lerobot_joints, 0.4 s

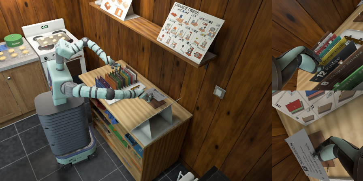R joints 87 56 -100 45 143 -34 145, 765 -370 114, 88 44 -19, -9 -24 -97, 0, tips 14 36 104, 17 45 105, 5 43 104. L joints 115 43 -107 93 83 -71 118, 616 85 157, 9 1 -100, -98 -18 -9, 9, tips 13 -28 104, 17 -50 105, 4 -50 105. Torso joints 213. Base. Camera -42 -1529 1391, 36 67 -65, 89 -45 3
{"right_j1.pos": 87.1, "right_j2.pos": 55.7, "right_j3.pos": -99.6, "right_j4.pos": 44.5, "right_j5.pos": 142.7, "right_j6.pos": -34.0, "right_j7.pos": 144.7, "right_grip.pos": 0, "right_thumb_x.pos": 14.2, "right_thumb_y.pos": 35.6, "right_thumb_z.pos": 104.0, "right_index_x.pos": 17.0, "right_index_y.pos": 44.5, "right_index_z.pos": 105.2, "right_middle_x.pos": 4.8, "right_middle_y.pos": 43.0, "right_middle_z.pos": 104.3, "left_j1.pos": 114.8, "left_j2.pos": 43.3, "left_j3.pos": -107.3, "left_j4.pos": 93.2, "left_j5.pos": 83.0, "left_j6.pos": -71.2, "left_j7.pos": 117.9, "left_grip.pos": 12, "left_thumb_x.pos": 13.1, "left_thumb_y.pos": -28.4, "left_thumb_z.pos": 104.5, "left_index_x.pos": 17.3, "left_index_y.pos": -50.5, "left_index_z.pos": 105.2, "left_middle_x.pos": 3.8, "left_middle_y.pos": -50.3, "left_middle_z.pos": 105.0, "t1.pos": 213.1, "forward.pos": 0.0, "left.pos": 0.0, "turn_left.pos": 0.0}

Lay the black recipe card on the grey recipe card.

{"right_j1.pos": 88.1, "right_j2.pos": 56.1, "right_j3.pos": -106.6, "right_j4.pos": 54.0, "right_j5.pos": 133.8, "right_j6.pos": -18.0, "right_j7.pos": 148.2, "right_grip.pos": 0, "right_thumb_x.pos": 15.4, "right_thumb_y.pos": 62.5, "right_thumb_z.pos": 89.1, "right_index_x.pos": 15.8, "right_index_y.pos": 25.8, "right_index_z.pos": 95.3, "right_middle_x.pos": 4.2, "right_middle_y.pos": 33.9, "right_middle_z.pos": 98.8, "left_j1.pos": 111.8, "left_j2.pos": 42.4, "left_j3.pos": -107.7, "left_j4.pos": 93.4, "left_j5.pos": 78.3, "left_j6.pos": -69.7, "left_j7.pos": 120.4, "left_grip.pos": 12, "left_thumb_x.pos": 13.0, "left_thumb_y.pos": -28.5, "left_thumb_z.pos": 104.5, "left_index_x.pos": 17.3, "left_index_y.pos": -50.5, "left_index_z.pos": 105.2, "left_middle_x.pos": 3.8, "left_middle_y.pos": -50.8, "left_middle_z.pos": 105.8, "t1.pos": 213.0, "forward.pos": -0.1, "left.pos": 0.0, "turn_left.pos": 0.0}
